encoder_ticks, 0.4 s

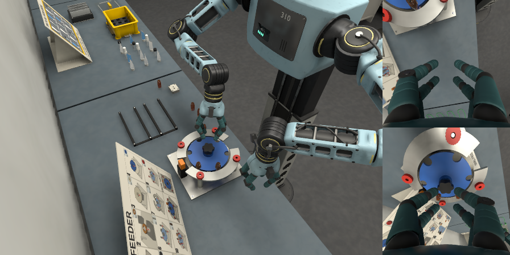R joints 50 23 -81 114 -138 81 125, 371 44 1018, 22 27 -94, -77 64 0, 27, tips 18 -22 131, 19 22 131, -19 22 131, -19 -21 131. L joints 65 77 -86 128 72 -77 35, 351 281 1031, 0 0 -100, -95 31 0, 28, tips 19 22 131, 19 -22 132, -19 -22 131, -19 22 131. Torso joints 877. Base. Camera 718 538 1753, -31 -57 -76, -87 50 -2
2621,2310,1132,3350,481,2972,3476,27,18,-22,131,19,22,131,-19,22,131,-19,-21,131,2783,2929,1066,3507,2872,1171,2441,28,19,22,131,19,-22,132,-19,-22,131,-19,22,131,877,0,0,2048

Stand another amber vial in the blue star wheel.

2601,2411,1125,3437,484,2945,3437,32,18,-25,131,19,24,131,-19,24,131,-19,-24,131,2783,2929,1066,3507,2871,1171,2442,28,19,22,131,19,-23,132,-19,-21,131,-19,21,131,877,0,0,2048
